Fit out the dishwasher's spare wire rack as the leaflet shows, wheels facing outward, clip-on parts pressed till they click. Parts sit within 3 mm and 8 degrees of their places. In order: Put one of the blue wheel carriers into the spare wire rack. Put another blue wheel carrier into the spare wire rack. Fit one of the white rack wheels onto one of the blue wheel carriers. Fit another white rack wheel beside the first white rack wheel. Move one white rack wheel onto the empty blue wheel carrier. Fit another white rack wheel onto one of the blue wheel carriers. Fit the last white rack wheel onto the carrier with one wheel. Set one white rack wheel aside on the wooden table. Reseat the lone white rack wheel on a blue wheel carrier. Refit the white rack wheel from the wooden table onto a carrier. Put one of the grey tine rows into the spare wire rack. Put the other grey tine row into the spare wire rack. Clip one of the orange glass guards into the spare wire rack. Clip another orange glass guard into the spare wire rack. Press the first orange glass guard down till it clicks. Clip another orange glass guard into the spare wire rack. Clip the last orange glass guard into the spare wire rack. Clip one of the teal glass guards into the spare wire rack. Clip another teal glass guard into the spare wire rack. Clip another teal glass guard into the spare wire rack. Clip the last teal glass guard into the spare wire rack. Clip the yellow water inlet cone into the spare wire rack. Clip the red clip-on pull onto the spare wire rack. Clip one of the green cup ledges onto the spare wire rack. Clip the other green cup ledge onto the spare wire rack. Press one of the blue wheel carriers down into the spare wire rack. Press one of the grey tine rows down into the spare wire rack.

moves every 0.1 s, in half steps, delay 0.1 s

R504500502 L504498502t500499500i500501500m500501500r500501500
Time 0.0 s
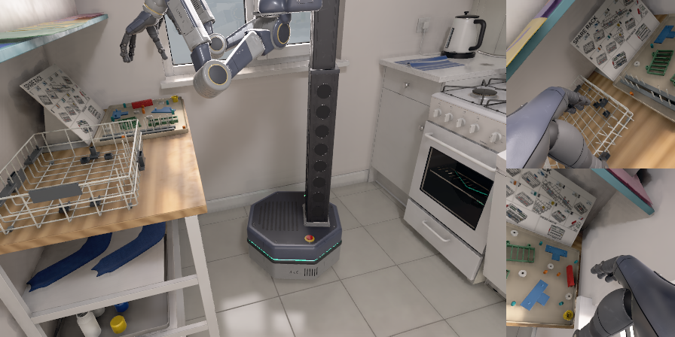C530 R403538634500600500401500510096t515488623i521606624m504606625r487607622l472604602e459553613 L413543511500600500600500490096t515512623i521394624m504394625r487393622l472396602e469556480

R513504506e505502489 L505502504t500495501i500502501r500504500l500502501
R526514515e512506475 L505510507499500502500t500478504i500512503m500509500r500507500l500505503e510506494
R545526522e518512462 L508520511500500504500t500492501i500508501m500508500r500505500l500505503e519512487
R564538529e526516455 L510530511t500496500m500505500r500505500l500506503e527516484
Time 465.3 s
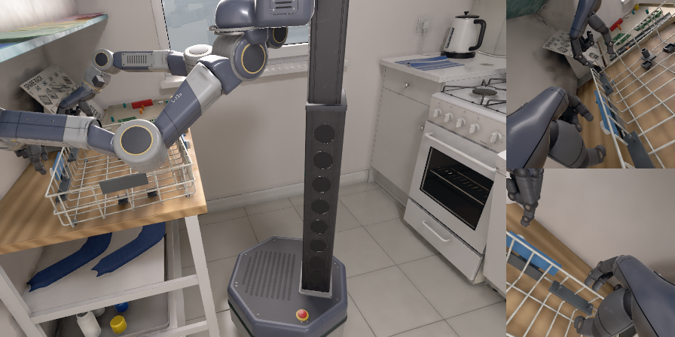C530 R355590482486599495408485464046t515516624i524577625m506578625r490540567l479539560e461546486 L354594433489597523535526410025t515481624i515425625m506457574r490460566l479461560e440567392

L492526525501500498500t500499500i500502500m500499500r500501500l501500500
L498530513t500497500i500504500r500500499
L500526504t500502501i500499501r500500501e498502504
Lt500501500m500500501
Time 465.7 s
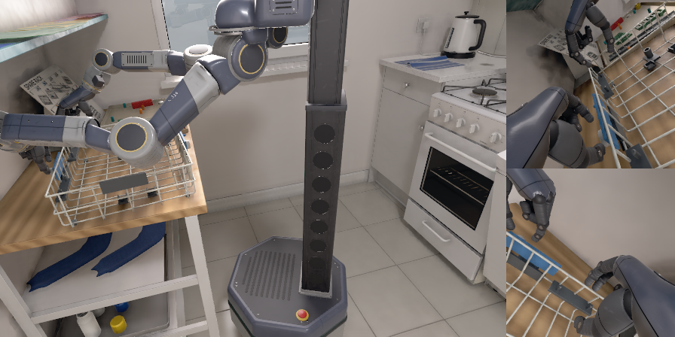C530 R354590482486599495408485464046t515516624i524577625m506578625r490540567l479539560e461546486 L351599439491597524536526410022t515478624i515428625m506456573r490460566l479461559e438567397

L504502500t500501500i500499500
L504498502
hold
Lr500500499
hold
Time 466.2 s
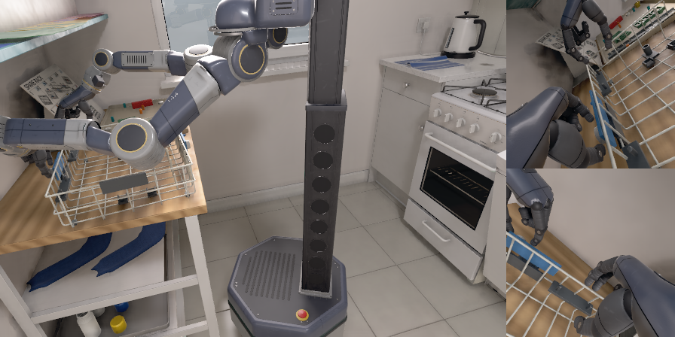C530 R354590482486599495408485464046t515516624i524577625m506578625r490540567l479539560e461547486 L351601439491597524536526410023t515479624i515427626m506457574r490460566l479461560e438568396

hold
R502500501
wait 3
L504504502i499501500
L505510503
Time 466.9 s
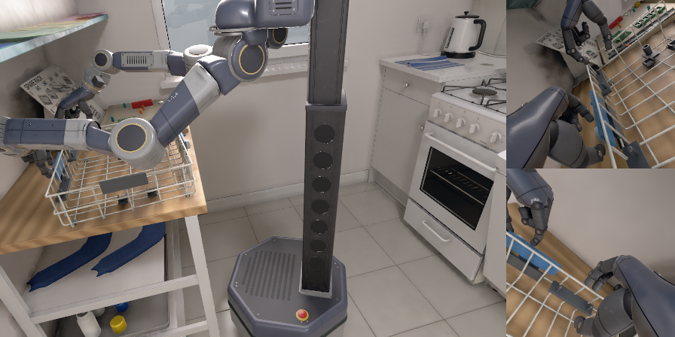C530 R354590482486599495408485464046t515516624i524577625m506578625r490540567l479539560e461547486 L351601439491597524536526410023t515479624i515427626m506457574r490460566l479461560e438568396

L506512505i500501500
L505508503
L505504503
L504502502
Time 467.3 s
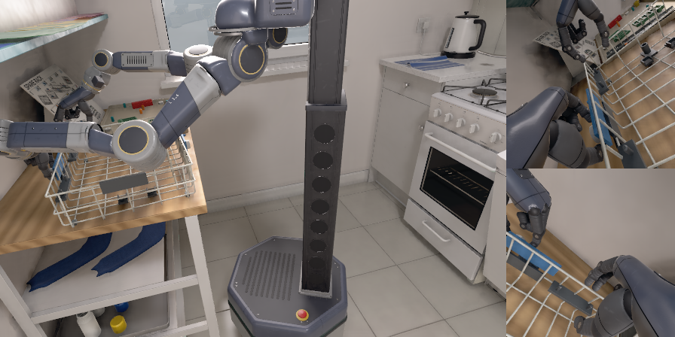C530 R354590482486599495408485464046t515516624i524577625m506578625r490540567l479539560e461547486 L352604440491597524536526410022t515479624i515427626m506457574r490460566l479461560e439569397

L504500502
hold
hold
hold
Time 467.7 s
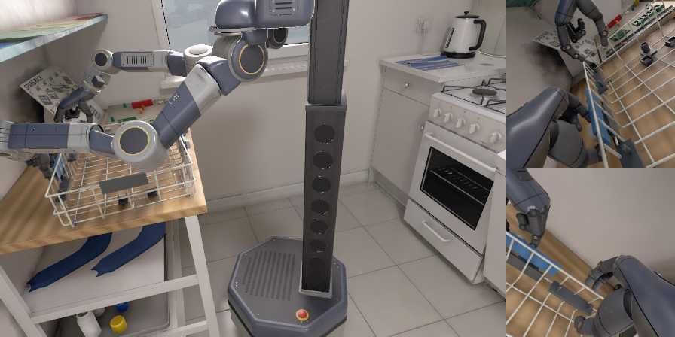C530 R354590482486599495408485464046t515516624i524577625m506578625r490540567l479539560e461547486 L352604440491597524536526410022t515479624i515427626m506457574r490460566l479461560e439569397

Lt500492500i500509500
Lt500498500i500503499
Lt500494499i500506498m500500498r500500498l500499498
Lt500497500i500505500m501500500r500500501l499500500
Li499502501r500500501
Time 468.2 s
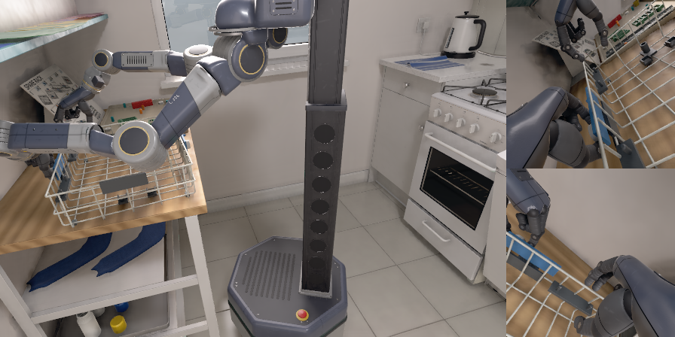C530 R354590482486599495408485464046t515516624i524577625m506578625r490540567l479539560e461547486 L352604440491597524536526410014t515474624i516433624m506456573r490460565l479461559e439569397

Lt501500500i500499500m500500501r500500501l500500501
Lt501497499i501502499m500500498r500500498l501499498
Lm500500497r500500497
Lt500494499i500505499m500500497r500500497l501500497
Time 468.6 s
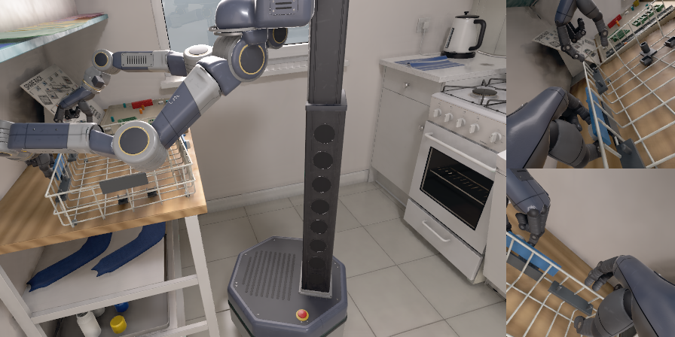C530 R354590482486599495408485464046t515516624i524577625m506578625r490540567l479539560e461547486 L352604439491597524536526410014t515473624i516434625m507456573r490460565l479460558e439569397

Li500505499m500500497r500500497l500500498
Lm500500497r500500497l500500498
Lm500500497r500500497l500500498
Lt500496499m500500497r500499498l500499498
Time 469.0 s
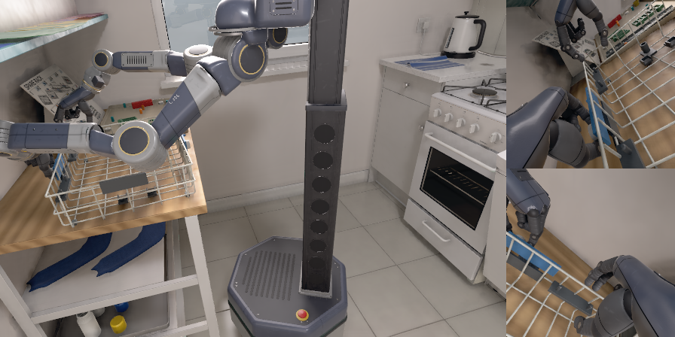C530 R354590482486599495408485464046t515516624i524577625m506578625r490540567l479539560e461547486 L352604440491597524536526410013t515473624i515434625m507456569r490460561l479460555e439569397

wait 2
L502498501
L500498500
L498498499
L498498499
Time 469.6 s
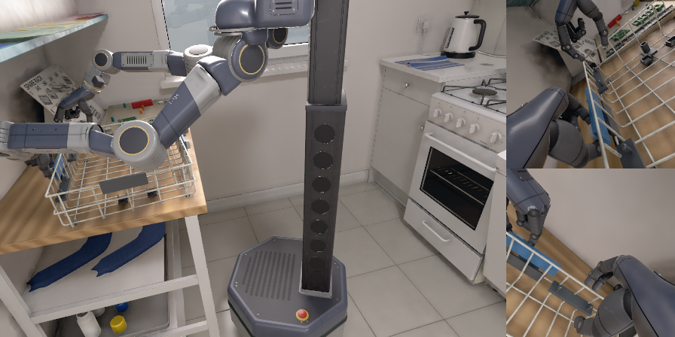C530 R354590482486599495408485464046t515516624i524577625m506578625r490540567l479539560e461547486 L352604439491597524536526410013t515473624i515434625m507456567r490459560l479459554e439569397

L498498499
L497498501
hold
hold
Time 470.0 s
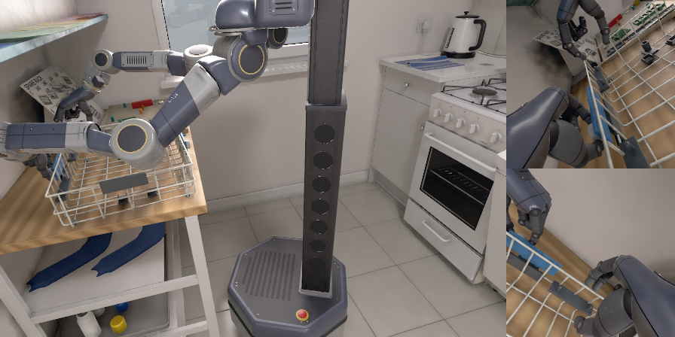C530 R354590482486599495408485464046t515516624i524577625m506578625r490540567l479539560e461547486 L350604439491597524536526410013t515473624i515434625m507456567r490459560l479459554e437568397

hold
L506498501
L510500503
L509500504
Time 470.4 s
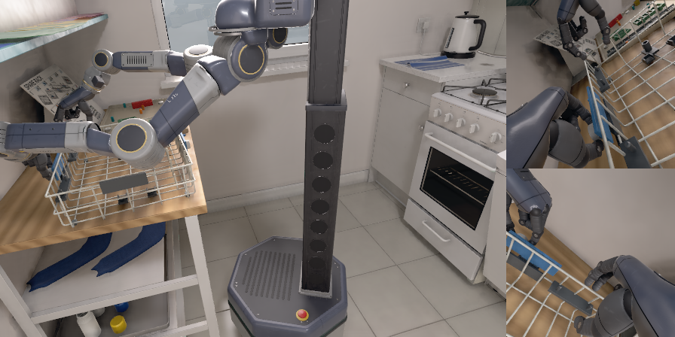C530 R354590482486599495408485464046t515516624i524577625m506578625r490540567l479539560e461547486 L350604439491597524536526410013t515473624i515434625m507456567r490459560l479459554e438568397

L509498504
L509498504
Lt500497499r500499499
L505500503t500499500i500501500r500500499
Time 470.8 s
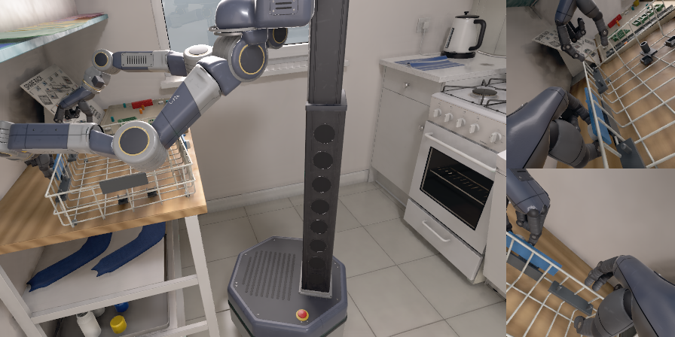C530 R354590482486599495408485464046t515516624i524577625m506578625r490540567l479539560e461547486 L352604439491597524536526410013t515473624i515434625m507456567r490459560l479459554e439570397

Lt500501500i500499500r500501500
Lt500502500i500498500r500500501
Lt500503500i500497500
Lt500505500i500496500
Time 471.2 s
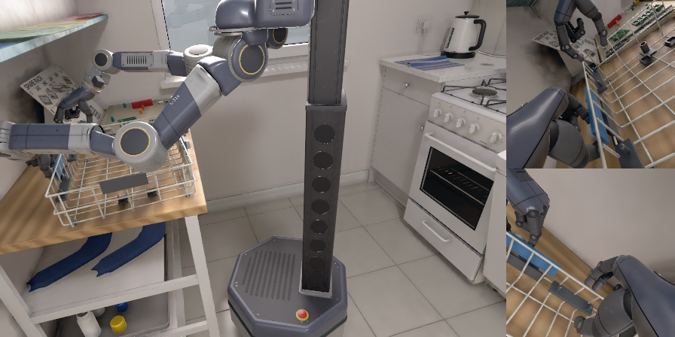C530 R354590482486599495408485464046t515516624i524577625m506578625r490540567l479539560e461547486 L352605440491597524536526410015t514475624i515432625m507456567r490459560l479459554e439570397

Lt500505500i500494500m500500503r500500502l500501502
Lt501504500i500493500m500500505l500501504
Li500494500m499500506r500500502l500501504
Lr500500502l501501503
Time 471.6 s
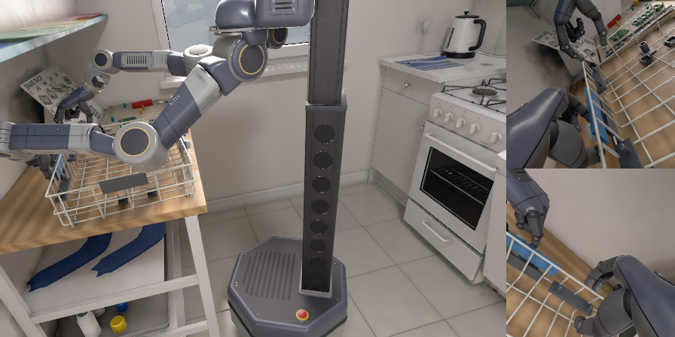C530 R354590482486599495408485464046t515516624i524577625m506578625r490540567l479539560e461547486 L352605440491597524536526410024t515480624i515425625m507457570r490459562l479460557e439570397

Lm500500503r500500502l500500502
L502496501i500501500r500500502
L500494500m500500501r500500502l500500501
L498486499i500502500
L498474499499498502500r500501501
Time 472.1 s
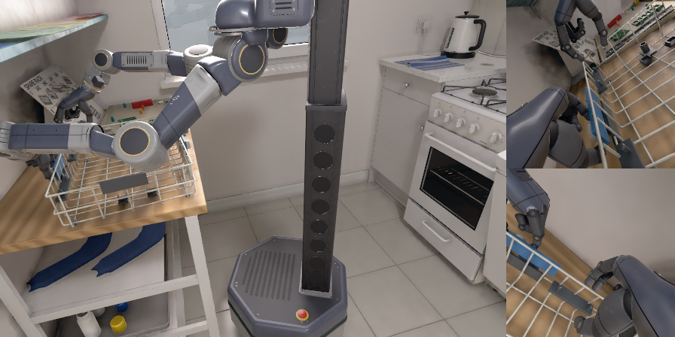C530 R354590482486599495408485464046t515516624i524577625m506578625r490540567l479539560e461547486 L352604439491597524536526410025t515480624i515424625m506457574r490459565l478461559e439569397

L502456501494498513500
L508440502491500522500
L519436507494500517500
L524442509e509488482
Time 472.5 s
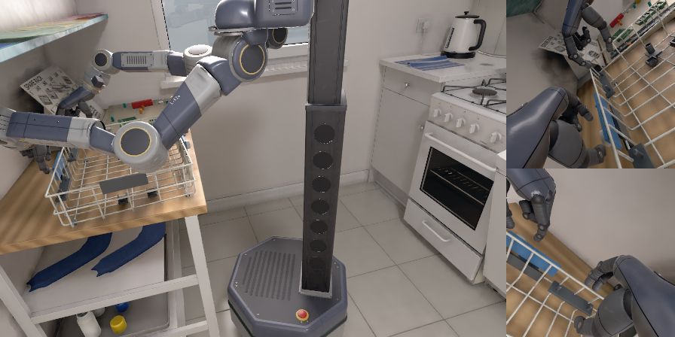C530 R354590482486599495408485464046t515516624i524577625m506578625r490540567l479539560e461547486 L351596439482596521534526410025t515480624i515425625m506457574r490460566l479461560e441569394

L516464508
hold
L503498504
hold
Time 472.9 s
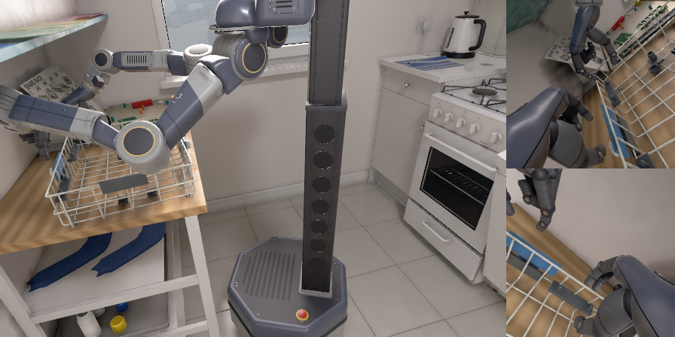C530 R354590482486599495408485464046t515516624i524577625m506578625r490540567l479539560e461546486 L354588440480596520534526409025t515480624i515425625m506457574r490460566l479461560e442568391

B500500501
B500497507
B501491518
R504498502 B502484532
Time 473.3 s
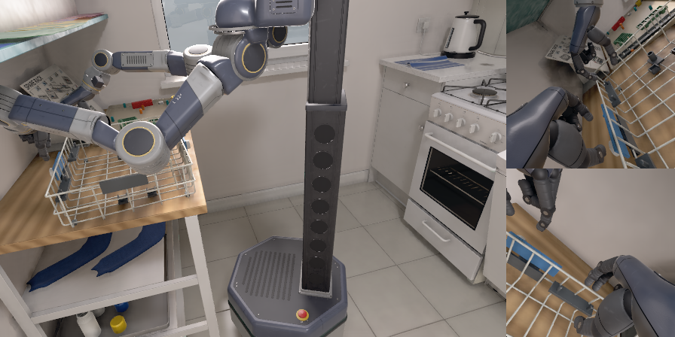C530 R354590481486599495408485464046t515516624i524577625m506578625r490540567l479539560e461546486 L355588439480596520534526410025t515480624i515425625m506457574r490460566l479461560e443568391

B503477544
B504472554
B505468563
B506466569
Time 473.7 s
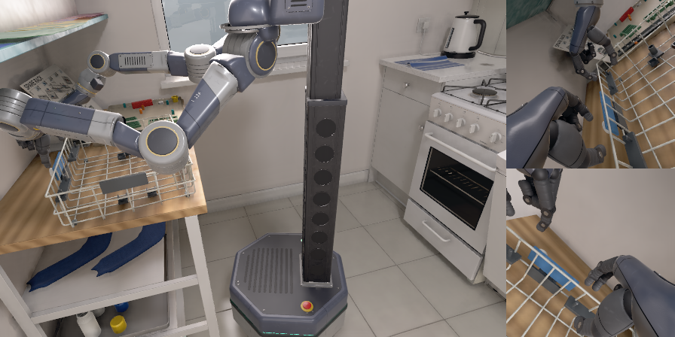C530 R356590469487599493413485452046t515516624i524577625m506578625r490540567l479539560e462546488 L362588428477596517545526415025t515480624i515425625m506457574r490460566l479461560e455568391

R502500501501500498500 B506464573
B506463575
B506463575
B506465571
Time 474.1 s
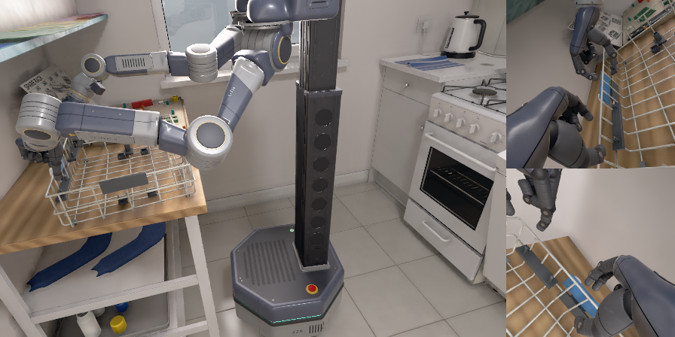C530 R363590449490599491426486435046t515516624i524577625m506578625r490540567l479539560e461546490 L377588410474596512563526427025t515480624i515425625m506457574r490460566l479461560e477568394

B505468565
B504471557
B504476547
B503482536
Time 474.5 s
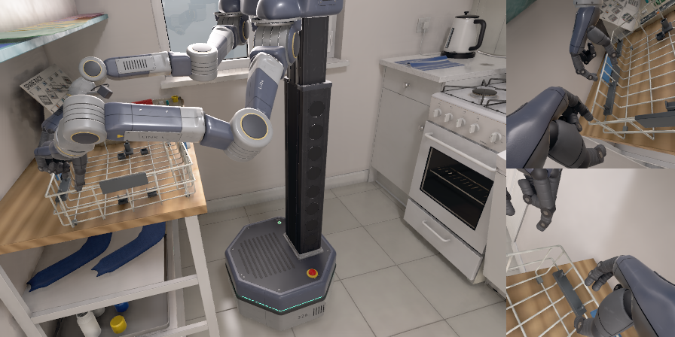C530 R373590432492599489440486421046t515516624i524577625m506578625r490540567l479539560e461546492 L395588397472596506576526441025t515480624i515425625m506457574r490460566l479461560e496568401

B501489523
B500495510
hold
hold
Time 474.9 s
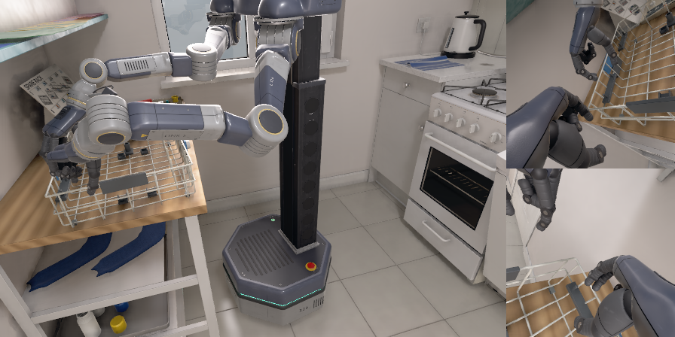C530 R377590427492599489446486417046t515516624i524577625m506578625r490540567l479539560e461546493 L402588393472596504580526447025t515480624i515425625m506457574r490460566l479461560e502568405

hold
hold
hold
hold
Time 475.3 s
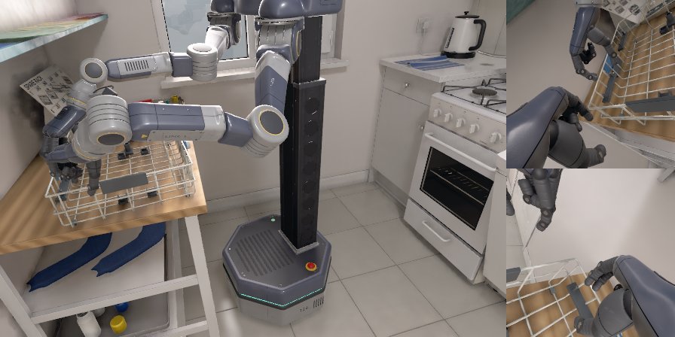C530 R377590426492599489446486417046t515516624i524577625m506578625r490540567l479539560e461546493 L402588392472596504580526447025t515480624i515425625m506457574r490460566l479461560e502568405

hold
R498498519500508500500
R493498541501516498500t500502500i500499500m500499500r500500499
R488498563499524497500t500501500
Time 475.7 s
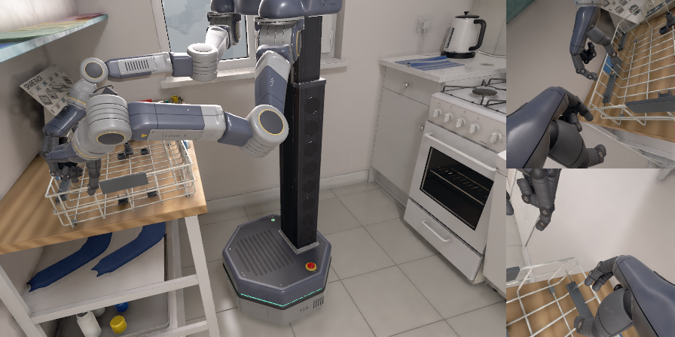C530 R377590428492599489444486418046t515516624i524577625m506578625r490540567l479539560e462547493 L402588393472596504580526446025t515480624i515425625m506457574r490460566l479461560e502568405

R484500579499530497500t500501500
R482502583502534496500e522508500
R482500580502536496500e518502500
R482498580501534498500e513504500
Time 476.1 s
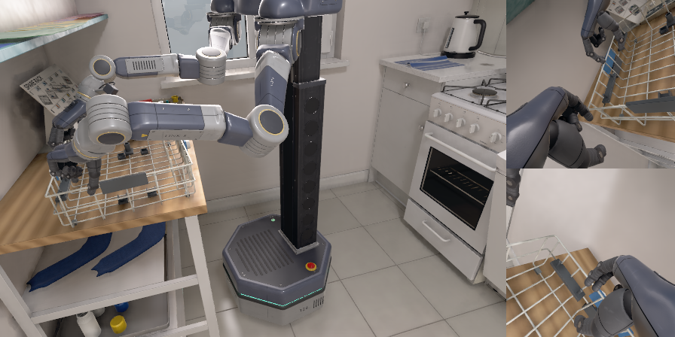C530 R374591443492599490428488432044t515517625i524577625m506577625r490540566l479539560e468549492 L402588393472596504580526446025t515480624i515425625m506457574r490460566l479461560e502568405

R481498582501534498500
R479498585502534496500
R477498584502534496500
R480500583502534496500e496502500
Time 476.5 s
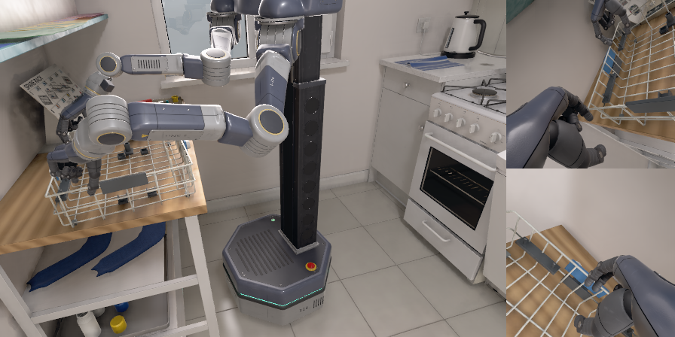C530 R369590460492599493412490453044t515517625i524577625m506577625r490540566l479539560e471551493 L402588393472596504580526446025t515480624i515425625m506457574r490460566l479461560e502568405

R482500583502534496500t500501500e496500500
R483500581502536496500i500499500m500499500e491502500
R482500580501536498500e486504502
R479500581499534497500e481502502
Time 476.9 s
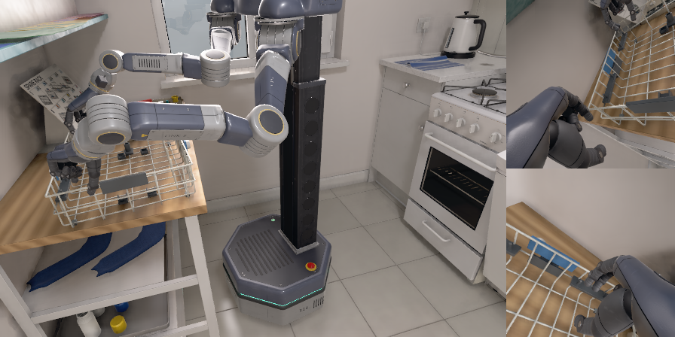C530 R365591478493600496403492478044t515517625i524576625m506576625r490540566l479539560e470551493 L402588393472596504580526446025t515480624i515425625m506457574r490460566l479461560e502568405

R478498583500534496500e476500504
R480498583502534496500e473502505
R480500583502534496500t500501500e471502504
R480502583501534498500i500499500e469504505
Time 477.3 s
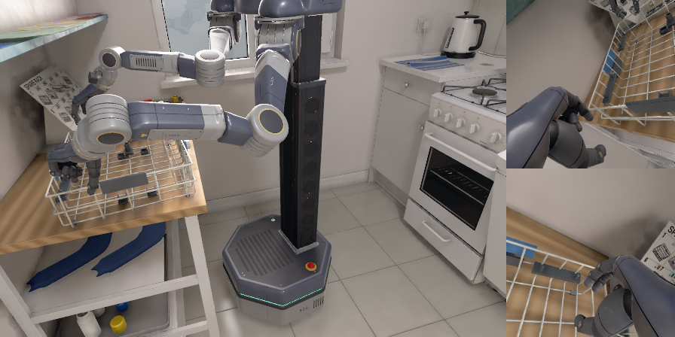C530 R360590496495600497400495504043t515518625i524576625m506576625r490540566l479539560e466551493 L402588393472596504580526446025t515480624i515425625m506457574r490460566l479461560e502567405

R480500583501534498500e466502506
R479500581502534496500
R477502580502534496500t500501500
R479502581501534498500m500499500
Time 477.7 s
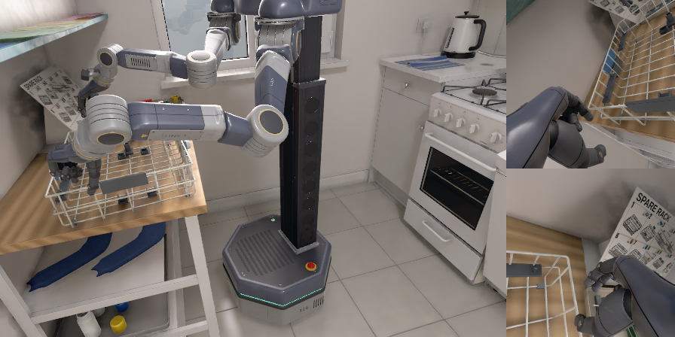C530 R355591513496600499404497529042t515518625i524575625m506576625r490540566l479539560e459552495 L402588393472596504580526446025t515480624i515425625m506457574r490460566l479461560e502568405

R482502580499534497500e455498514
R482500580500534496500e453494515
R482500580502534496500t500501500e449498518
R479508576501536498500t499500500i500499500e451506523
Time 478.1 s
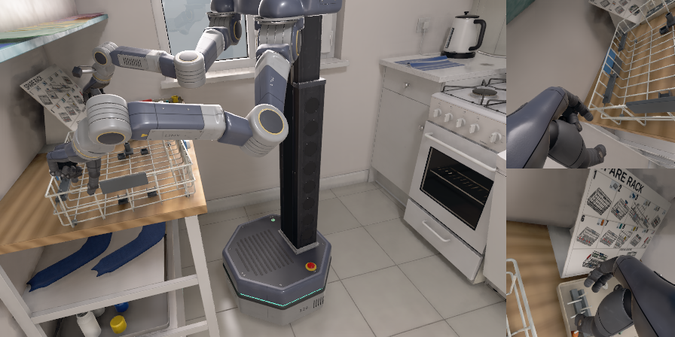C530 R351591530499600499415499553041t515519625i524575625m506575625r490540566l479539560e449552498 L402588393472596504580526446025t515480624i515425625m506457574r490460566l479461560e502568405

R476518573500536500500e449510528
R472532571500534500500e448514535
R469542569500534500500e445518540
R465546568500534500500e443518546
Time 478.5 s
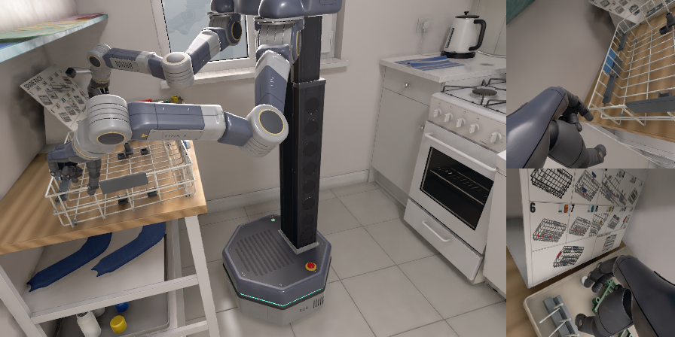C530 R345596546500600500432500574040t515519625i524574625m506575625r490540566l479539560e438554503 L402588393472596504580526446025t515480624i515425625m506457574r490460566l479461560e502568405

R467548568500534500500e443518550
R468548567500534500500e444516555
R472546562500534500500e447514559
R478538551500528500500e458510551
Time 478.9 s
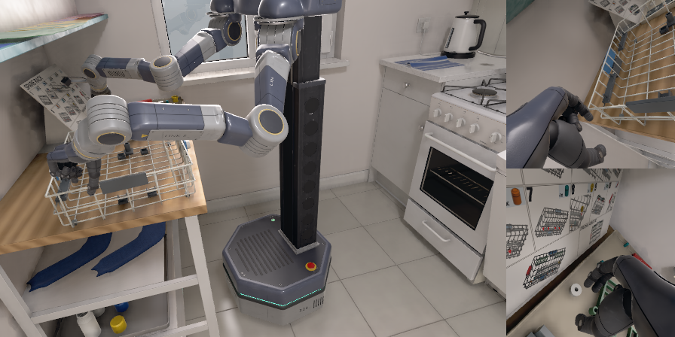C530 R338606560501600500454500589040t515519625i524574625m506575625r490540566l479539560e426557514 L402588393472596504580526446025t515480624i515425625m506457574r490460566l479461560e502568405

R484526537499518502500e468506538
R492512521499510502500e483502521
Re494500508
hold
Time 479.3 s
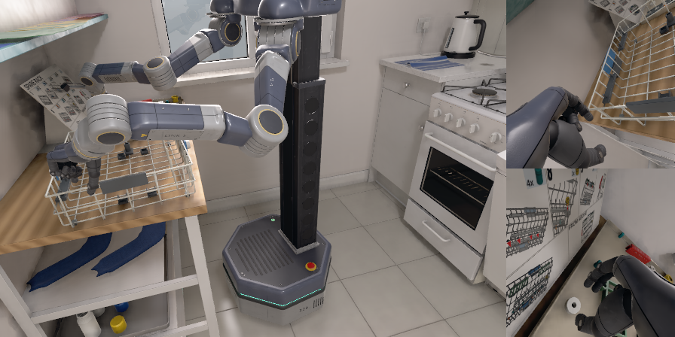C530 R334613569500600500468500595040t515519625i524574625m506575625r490540566l479539560e419559522 L402588393472596504580526446025t515480624i515425625m506457574r490460566l479461560e502568405

hold
hold
hold
R504512502
